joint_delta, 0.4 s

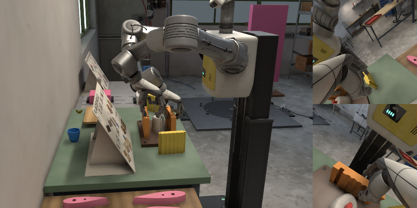R joints 98 25 -112 110 -47 56 75, 297 6 902, 0 -6 -100, -100 0 0, 36, tips 14 24 134, 26 76 135, 6 76 135, -11 43 70. L joints 98 67 -95 125 134 -85 -116, 425 240 1002, 0 0 -100, 100 -3 0, 35, tips 14 -25 134, 26 -76 136, 7 -76 135, -11 -43 71. Torso joints 722. Base. Camera 564 1466 1448, -12 -94 -31, -99 12 1

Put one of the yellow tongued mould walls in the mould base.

R517514514515512511506507t499497500i500505500m500505500r500500502 L500500500501500500500499t500500500m500500500r500500500 B500500500
